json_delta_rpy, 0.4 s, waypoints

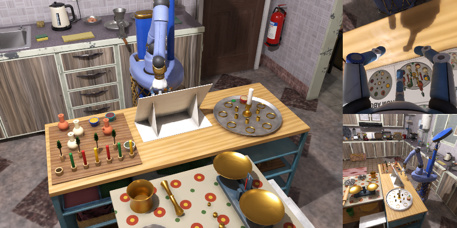R 361 -56 86, 0 2 -100, 71 70 1, 72, tips 0 -44 146, 38 22 147, -38 22 146. Base. Camera 1943 -516 1176, -76 26 -59, 32 95 0

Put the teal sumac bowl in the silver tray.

{"arm": {"position": {"x": 3.7, "y": -149.9, "z": -3.4}, "rotation": {"roll": -0.7, "pitch": -0.3, "yaw": 5.2}, "grip": 0.51, "thumb": {"thumb_x": 0.0, "thumb_y": -0.2, "thumb_z": 0.0}, "index": {"index_x": 0.3, "index_y": 0.1, "index_z": 0.0}, "middle": {"middle_x": -0.4, "middle_y": 0.2, "middle_z": 0.0}}, "base": {"forward": 0.0, "left": 0.1, "turn_left": 0.0}}
